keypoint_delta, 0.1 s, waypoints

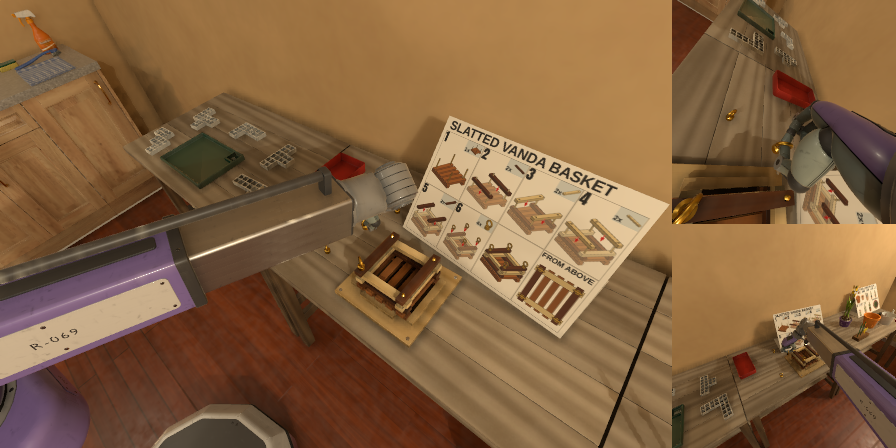R -10 595 542, 0 100 1, -35 -1 94, 0, tips 17 41 103, 21 51 102, 7 33 73, -8 29 67, -17 31 59. Base. Camera 1485, -10 73 68, 99 14 0

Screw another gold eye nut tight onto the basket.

R540491481503499495494499501t500503499i500499499m500500501r500500498l501500501 B500500500
